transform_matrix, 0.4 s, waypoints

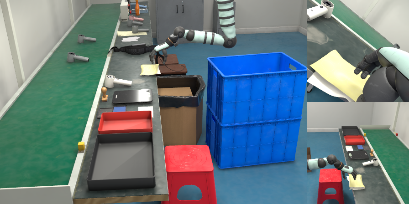R 392 -1 65, 15 0 -99, 99 0 15, 59, tips 15 10 124, 24 84 126, 5 84 125, -14 84 122, -36 85 110. Base. Camera 463 2209 792, -1 -91 -42, -100 3 -4
matrix: 0.004 0.989 0.150 0.392 1.000 -0.004 -0.002 -0.001 -0.001 0.150 -0.989 0.065; gripper: 0.059; thumb: 0.015 0.010 0.124; index: 0.024 0.084 0.126; middle: 0.005 0.084 0.125; ring: -0.014 0.084 0.122; little: -0.036 0.085 0.110
base: 0.000 0.000 0.000

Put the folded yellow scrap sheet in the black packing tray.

matrix: 0.001 0.840 0.543 0.391 1.000 -0.003 0.002 -0.001 0.003 0.543 -0.840 0.015; index: 0.024 0.083 0.126; middle: 0.005 0.084 0.126
